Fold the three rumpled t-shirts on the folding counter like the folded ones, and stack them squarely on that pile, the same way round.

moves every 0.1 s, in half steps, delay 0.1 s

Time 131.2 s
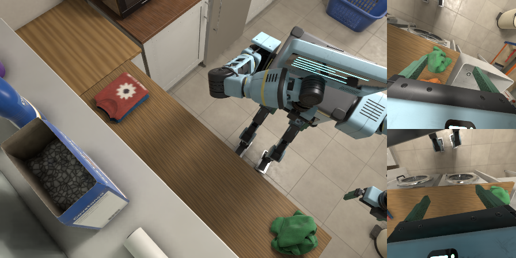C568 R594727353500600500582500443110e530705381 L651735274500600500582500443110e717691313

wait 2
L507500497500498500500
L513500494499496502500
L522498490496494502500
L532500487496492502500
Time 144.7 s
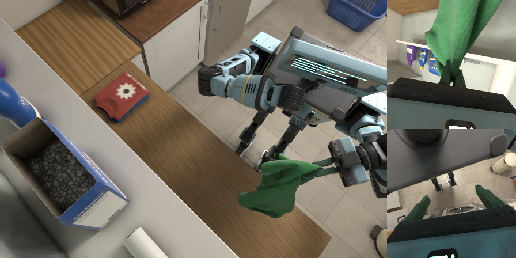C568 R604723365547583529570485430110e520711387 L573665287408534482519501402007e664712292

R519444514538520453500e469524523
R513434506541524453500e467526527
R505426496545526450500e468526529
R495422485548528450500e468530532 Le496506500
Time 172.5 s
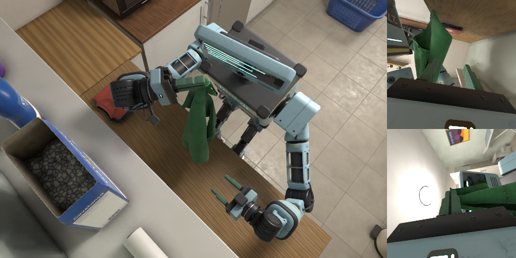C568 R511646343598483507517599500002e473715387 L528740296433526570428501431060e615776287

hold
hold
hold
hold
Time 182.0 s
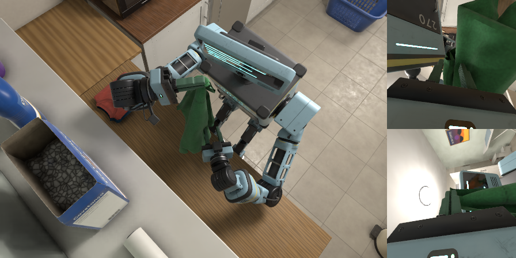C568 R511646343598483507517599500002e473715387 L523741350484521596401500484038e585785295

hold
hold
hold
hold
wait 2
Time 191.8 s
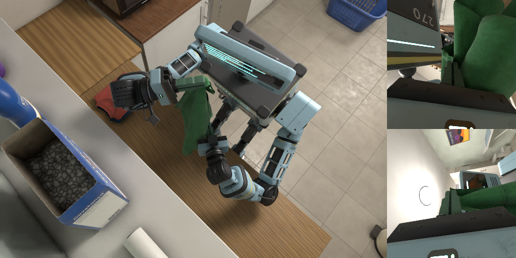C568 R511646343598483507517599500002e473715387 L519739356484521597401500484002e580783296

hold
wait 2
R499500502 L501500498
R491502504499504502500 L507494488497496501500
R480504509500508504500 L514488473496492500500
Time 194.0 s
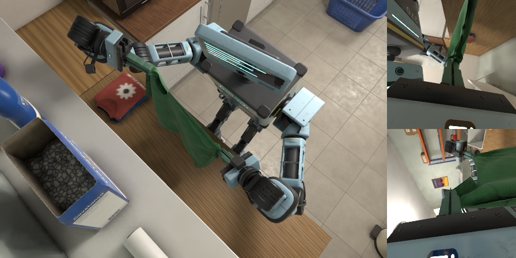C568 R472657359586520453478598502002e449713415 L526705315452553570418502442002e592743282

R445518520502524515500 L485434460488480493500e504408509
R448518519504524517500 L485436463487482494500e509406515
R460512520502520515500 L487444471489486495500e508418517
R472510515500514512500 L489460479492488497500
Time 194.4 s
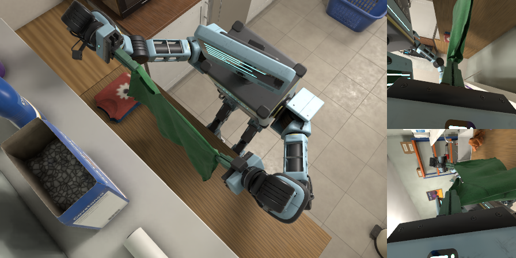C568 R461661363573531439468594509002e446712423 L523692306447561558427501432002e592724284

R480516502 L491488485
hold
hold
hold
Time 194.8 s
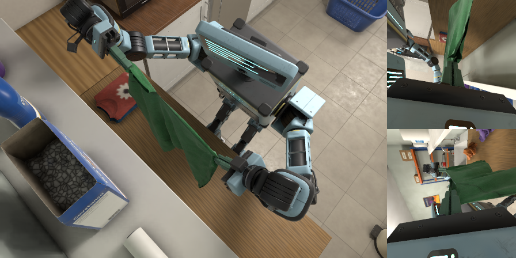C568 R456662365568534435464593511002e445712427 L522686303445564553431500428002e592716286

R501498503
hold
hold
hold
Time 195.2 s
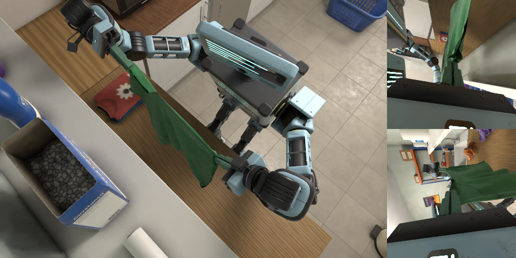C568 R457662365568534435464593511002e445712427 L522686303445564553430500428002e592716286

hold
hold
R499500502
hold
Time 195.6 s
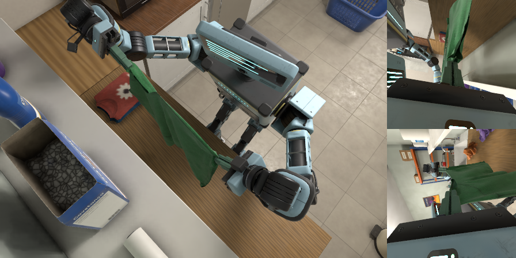C568 R457662365568534435464593511002e445712427 L522686303445564553430500428002e592716286

hold
hold
hold
hold
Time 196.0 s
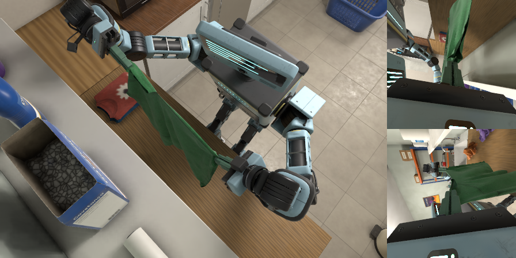C568 R457662365568534435464593511002e445712427 L522686303445564553430500428002e592716286

hold
hold
hold
hold
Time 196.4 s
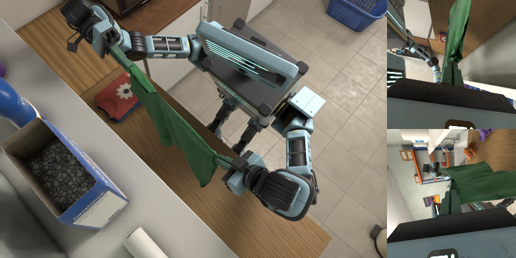C568 R457662365568534435464593511002e445712427 L522686303445564553430500428002e592716286

hold
hold
hold
hold
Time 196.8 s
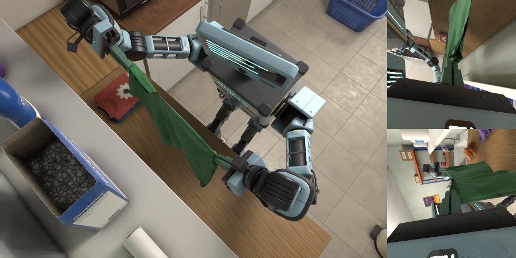C568 R457662365568534435464593511002e445712427 L522686303445564553430500428002e592716286

hold
hold
hold
hold
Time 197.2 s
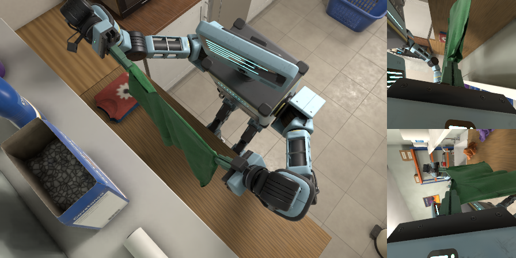C568 R457662365568534435464593511002e445712427 L522686303445564553430500428002e592716286

hold
hold
hold
hold
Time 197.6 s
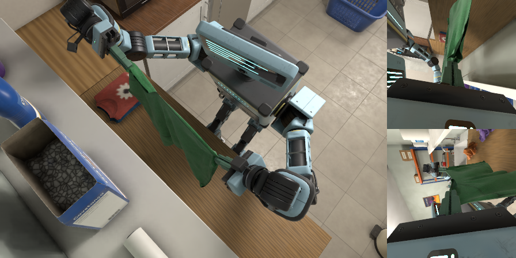C568 R457662365568534435464593511002e445712427 L522686303445564553430500428002e592716286

hold
hold
hold
hold
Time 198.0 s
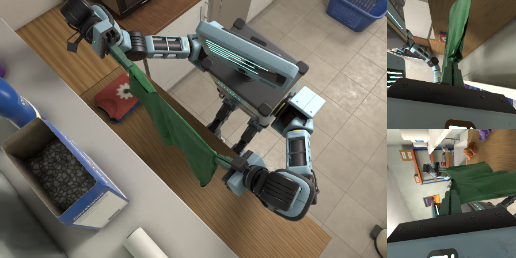C568 R457662365568534435464593511002e445712427 L522686303445564553430500428002e592716286

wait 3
R505500510502500501500 L507510504499498497500
R512502522502502501500 L513522513499496497500e527516491
R523504528500512500500 L521530520500488500500
R530506531500524500500 L525532525500478500500
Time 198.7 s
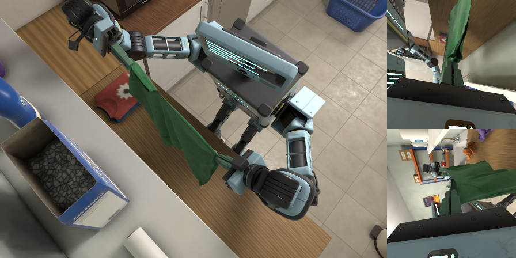C568 R458662367567535435463592511002e444713428 L523689304445565552431500427002e594718285

R531498529499528502500 L525526527499474502500
R517510515500528500500 L514536516500474500500
R490512486501528498500 L487534490503474499500
R462512460501530498500 L461530464503472499500e511508497
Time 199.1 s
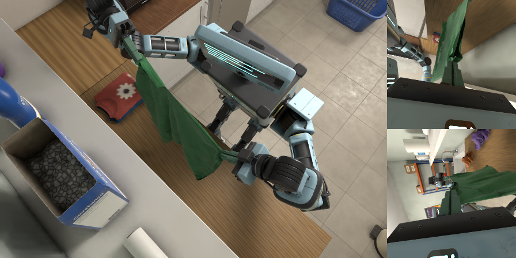C568 R463664372553535423466592518002e440719435 L527696309436565541445499416002e605724282

R441514440500530500500 L440528444500472500500
R430516431500530500500e500500496 L431528433500472500500
R428516427500530500500 L429530432500472500500e468512502
R428518427500530500500 L432532432499472502500
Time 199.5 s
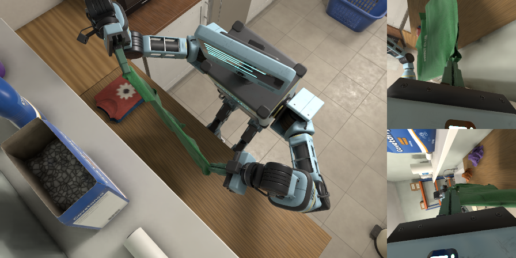C568 R452667361536535413471592525002e440720435 L516702299429565529463501407002e604726282

R430532431500530500500 L430544431500472500500
R441544440500528500500 L435550434500474500500
R462566462499518502500 L444562442499484502500
R481590486 L457578452497492501500
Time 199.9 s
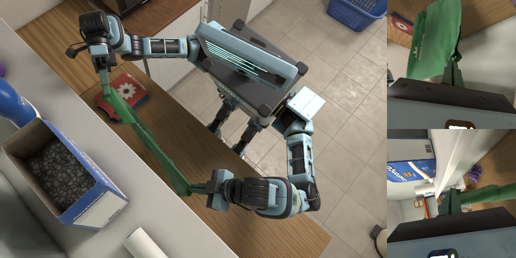C568 R438673346517535408477592531002e440721432 L502711284425565515482501402002e597729282

R500604504500502500500 L473594471e510548492
R516604519e483582558 L491600492
R532600532 L517596515
R544588544500496500500 L537582535500502500500
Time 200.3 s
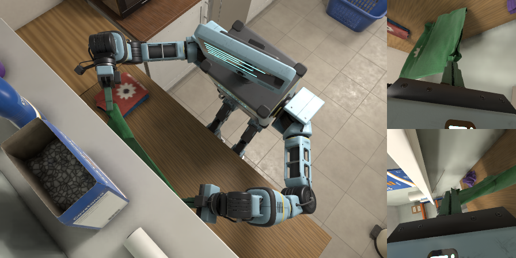C568 R437695345513535407478592532002e436739440 L495731277425565511485500401002e599740280

R548588551503490499500 L551578546500508496500
R549584554504482500500 L555574551499516490500
R552582556507476500500 L560570556498520487500e556522502
R556582558507476500500e516538576 L563570558498522487500
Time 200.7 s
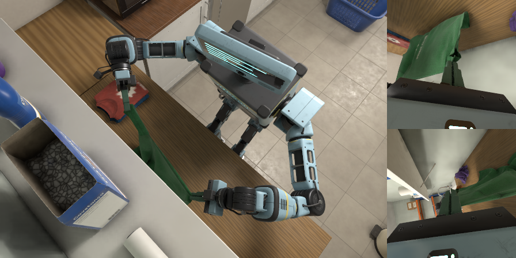C568 R447713356518535408476592531002e436752456 L505747286427567515479500402002e611750280

R556580558506476501500 L563568558497522489500
R556580558506476501500 L562568560497522489500
R556582558506476501500 L562572560496522488500
R553580559506476501500 L560572559496522488500
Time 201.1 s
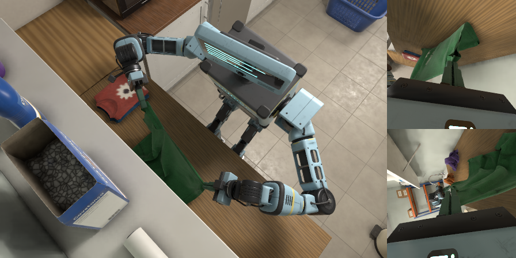C568 R459731368533540414470590530002e440760473 L518762299436573524465500406002e623754282

R555578560505476503500e539504581 L560570559496522488500
R554574557505476503500e540482584 L560568556495520490500
R548566551505478503500 L554560550494518491500
R541556544504482500500e531504545 L548552544495516492500
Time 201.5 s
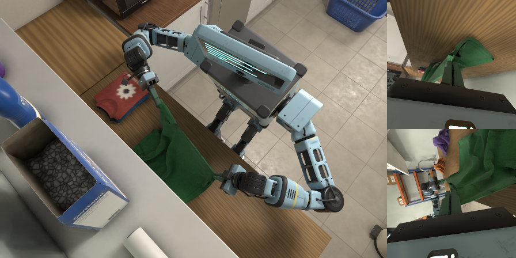C568 R470748381546543422463589528002e448761491 L530778312446579530451500413002e633757284

R540554541504482500500e530548521 L546548540495516492500
R541560544505480503500e531572507 L546550543495518490500
R537558542505478503500 L548548544495520490500
R530548535505478503500 L541540537494522491500
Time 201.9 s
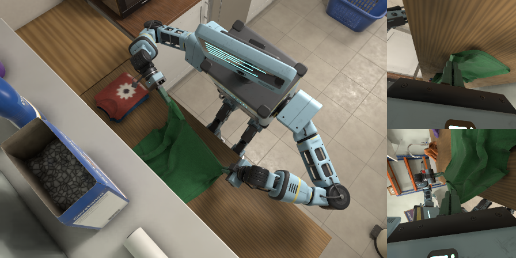C568 R479761390556546431458587524002e455769498 L541789322455583533440500420002e639758287

R522534525504480505500 L529528525492518490500
R514524516504488505500 L518518513492510490500
R506514509505496503500 L508510505493502493500
L503504502
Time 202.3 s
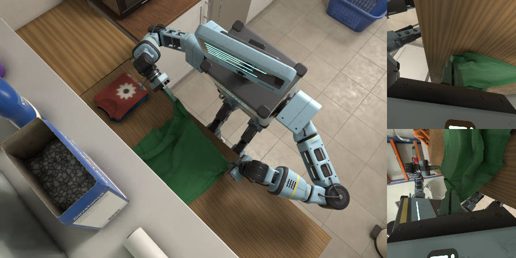C568 R484769396563549440453586521002e458774499 L547795328465587534431500427002e639759287

L502500501498500499500
L500500500
hold
hold
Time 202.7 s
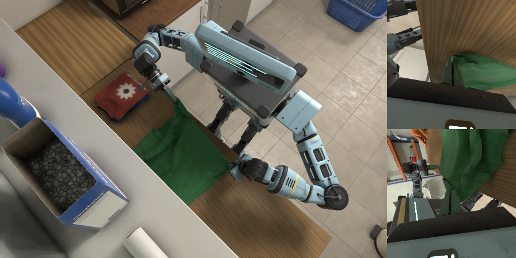C568 R484769397562551441452585522002e458774499 L548796328466589532431500427002e639760287

R491504492 L494500494502502497500
R482506484502502501500e485482493 L487500490503502495500
R470512472504502500500 L480502483507502493500
R463516465504502500500 L475502480508502491500e466504491
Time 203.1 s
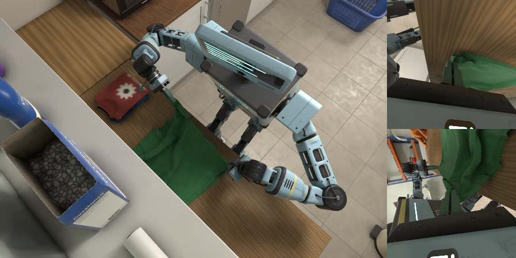C568 R483770395562551441452585523002e457772498 L546796327468589533431502428002e636760286

R462520462504502500500 L473504479507500488500
R463524465504502500500 L473504479507500488500
R466530467504502500500 L474506481507502488500
R467532470506504501500 L476506482507502488500
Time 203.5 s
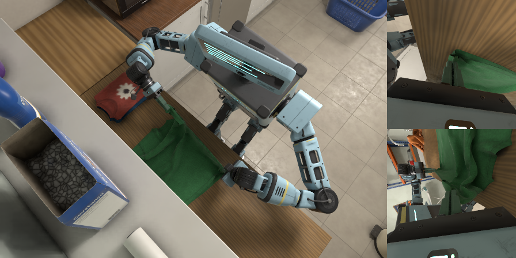C568 R475774387562553442453584526002e452773490 L541797323475589539431512429002e628762284

R467536470 L477508484508500486500
R467538470503502502500 L479510485508500486500
R470540469506502501500 L481510486507500488500
R470538469506502501500 L481512486506500490500
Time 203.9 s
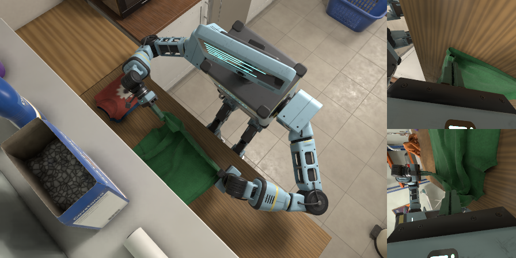C568 R468782380560555442453583530002e451779482 L536799319484588545432524430002e620764283

R470538472504504500500 L481514488506500487500
R470540472504504500500 L483516489506502487500
R470540472506502501500 L485518490506502490500
R471540470506502501500 L487518490506500490500
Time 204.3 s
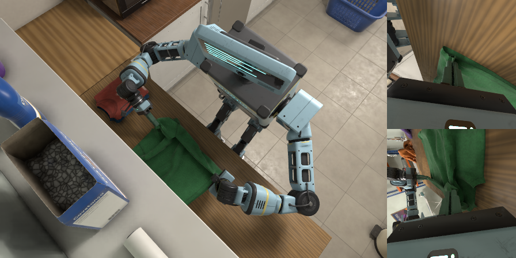C568 R462791374559557444453582534002e450783475 L532801316492587549434533432002e612766283

R471540470505504503500 L489518491507500488500
R472540473506504501500e496506472 L489518491506502490500
R476532478 L490516494505502492500
R482522484503502502500 L493512496503500495500
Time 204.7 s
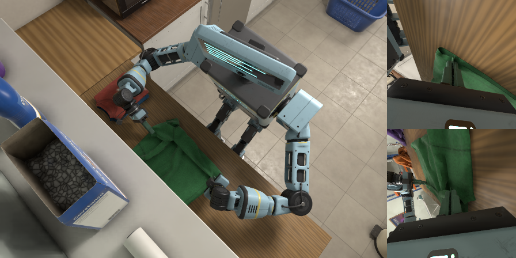C568 R456799368558560445453580538002e449786468 L529805314499584554436541435002e606768284

R491512492 L497506498502500497500
hold
R500502500
hold
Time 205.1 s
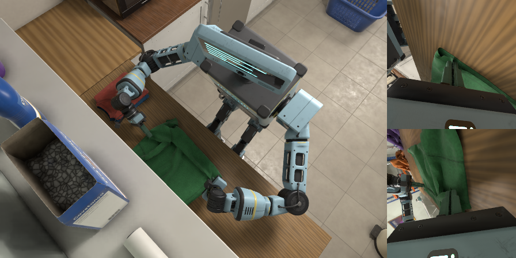C568 R453802365557562446453579540002e449786465 L528807314502583556437545436002e604768284

hold
hold
hold
R499500497
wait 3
R500500500500500500523
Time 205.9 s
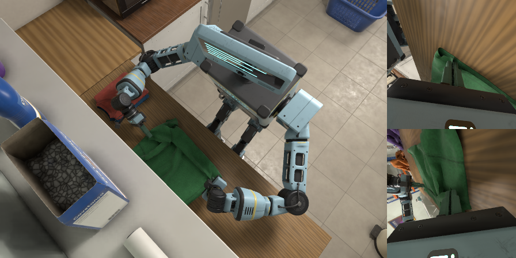C568 R453802365557562446453579540002e449787465 L528807314502583556437545436002e604768284

hold
hold
hold
hold
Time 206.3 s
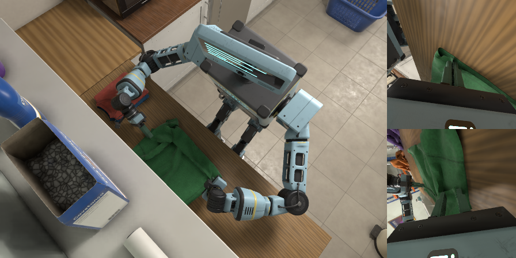C568 R453802365557562446453579540025e449787465 L528807314502583556437545436002e604768284

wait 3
R490494508506504499505
R481486519513508501500
R476478527520510503500
R478474528524514503506
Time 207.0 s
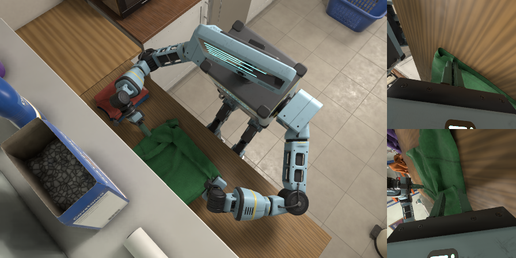C568 R451800368554565447454576547030e448785466 L528807314502583556437545436002e604768284

R489476521525518501500
R500480512522522499507
R505482508520524498500
R507482507521524501506
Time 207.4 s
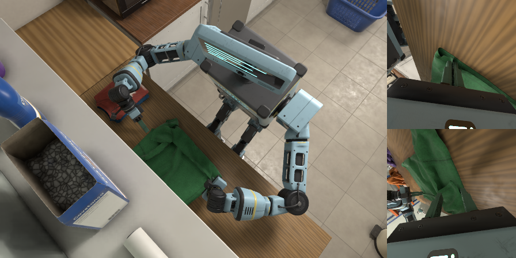C568 R449795372547574452462566565043e446779468 L528807313502583556437545436002e604768284

R508484505521524501500
R510486504520524498507
R510486504520524498500
R511488505522524499506
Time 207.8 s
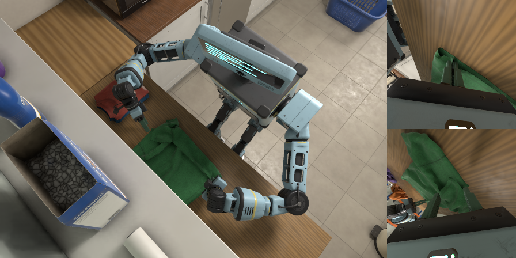C568 R451792373538581456475555580056e444775468 L528807314502583556437545436002e604768284

R511488505522524499500
R512490503519522500506
R512492503520522498500
R514492504522524499507
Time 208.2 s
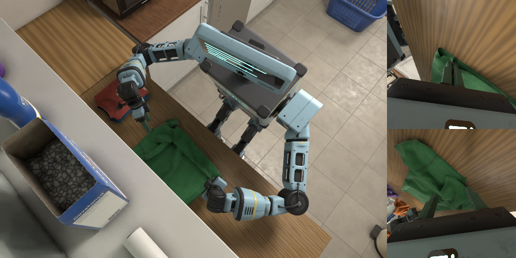C568 R453790374531588463490541590068e442773465 L528807314502583556437545436002e604768284

R514494504522524499500
R514498504519524500505
R511498505519524500500
R510500506519526500500
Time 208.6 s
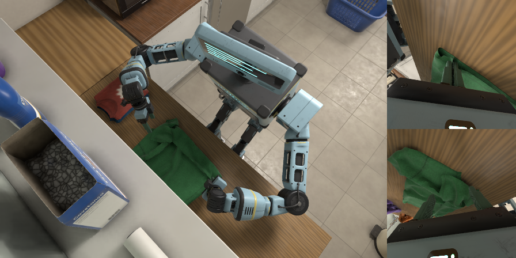C568 R456789375525593472508527596080e441771461 L528807313502583556437545436002e604768284

R511500505515526502500
R513502506512528503504
R513504506512528503500
R513506506512528503500e493482496
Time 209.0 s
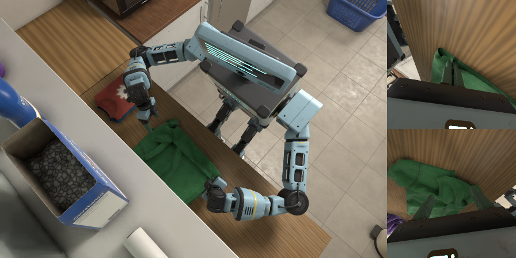C568 R459789377518596478527517595084e440770458 L528807313502583556437545436002e604768284

R513506506511528505500e491472499
R515506507511530505505e490472496
R516508505512530503500
R516508505512528503500e495484485
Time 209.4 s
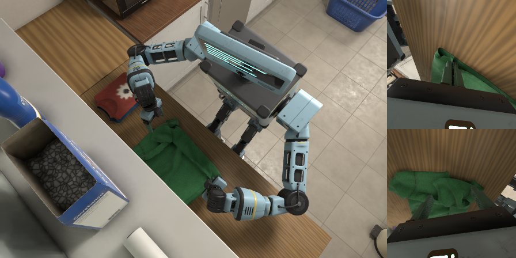C568 R462790378511598483547510588089e439765457 L528807314502583556437545436002e604768284

R515510507511528505500e495478490
R512512507511528505504e495476490
R510514506512528503500
R508514505512528503500e497486482
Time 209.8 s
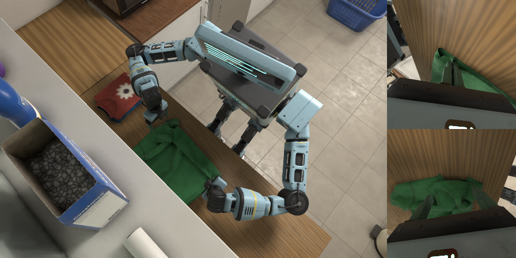C568 R465792379505599490564505576093e438762454 L528806313502583556437544436002e604768284

R507516504512528503500e496480483
R505518503511528505500e495480485
R502528504510520504500
R501538503506512501506
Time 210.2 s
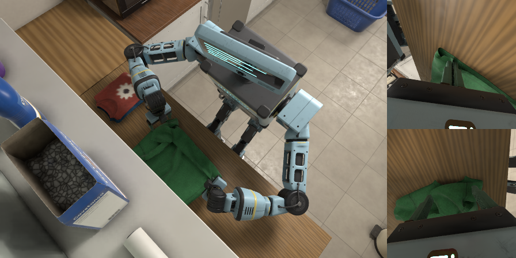C568 R466796380500600498579501562093e437758451 L528807313502583556437544436002e604768284

R499542502
R500540500500502500497
R500524500
hold
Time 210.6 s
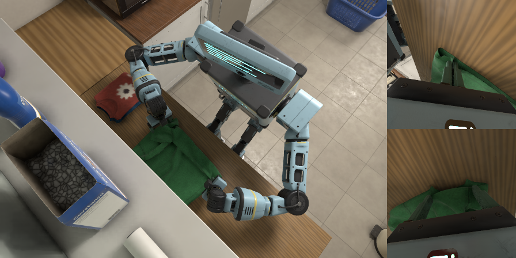C568 R466805381500600500581500559096e437762451 L528807313502583556437544436002e604768284

hold
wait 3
R501506498
R501510498
R501512498
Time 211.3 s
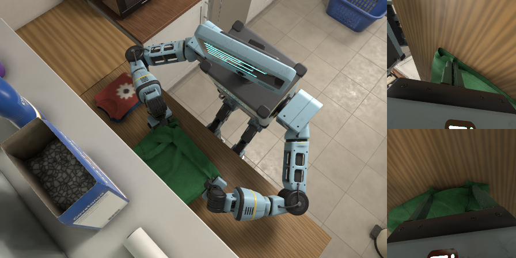C568 R466805381500600500581500559096e438762451 L528807313502583556437544436002e604768284

R500512496
hold
hold
R500502500
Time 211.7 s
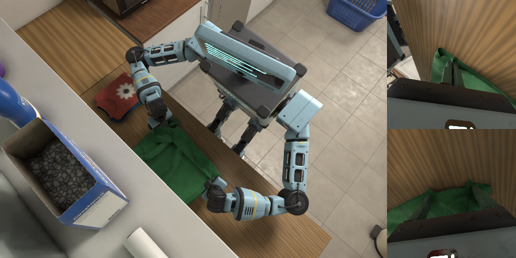C568 R466807380500600500581500559096e438763451 L528807313502583556437544436002e604768284

R500502500
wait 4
R500504500
hold
hold
hold
R494504501500500500505
R488504504
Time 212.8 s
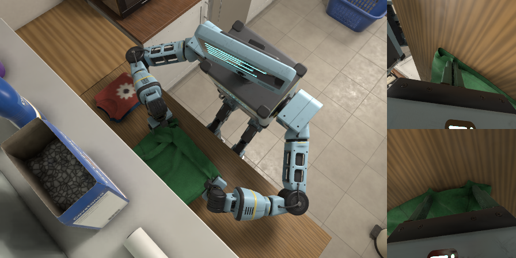C568 R466808380500600500581500559096e438763451 L528807313502583556437544436002e604768284

R481504507
R479504508500500500497
R480504509
R480504509502500501504
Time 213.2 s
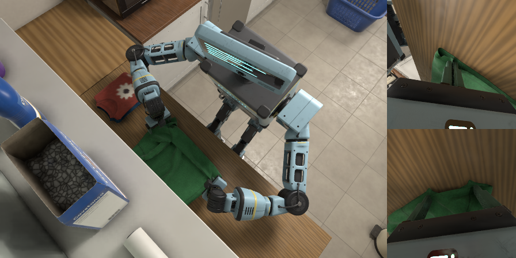C568 R463808381500600499581500559099e438763453 L528807313502583556437544436002e604768284

R480504509502500501507
R479504508
R479504508
R478504510
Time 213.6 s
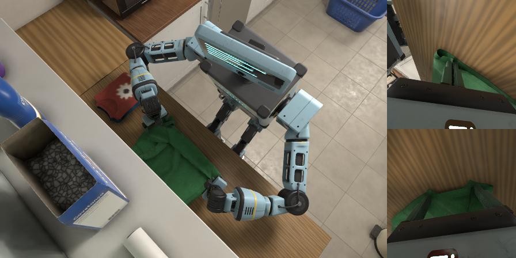C568 R460808383500600500581500559105e438762456 L528807313502583556437544436002e604768284

R478504510500500500505
R480504509
R484504507
hold
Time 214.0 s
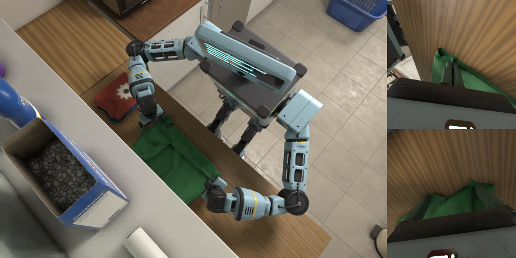C568 R456808384501600500581499559110e438761459 L528807313502583556437544436002e604768284

hold
hold
hold
R497490501 L500498500
R497478501 L500494500500500500522
